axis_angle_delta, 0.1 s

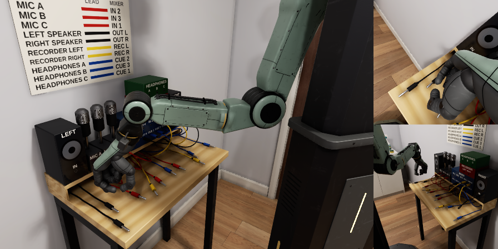R 127 496 85, -16 -21 -96, 45 86 -26, 4, tips 22 39 129, 24 73 131, 8 52 89, -14 49 80. Base. Camera -464 469 539, 88 -25 -39, -27 -96 2

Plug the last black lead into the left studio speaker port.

position: -0.4 0.8 -1.2; rotation: 0.23 -0.11 0.97 17.3; gripper: 0.4; thumb: 0.0 0.0 0.0; index: 0.0 0.0 0.0; middle: 0.0 0.0 0.0; ring: 0.0 0.0 0.0
base: 0.0 0.0 0.0
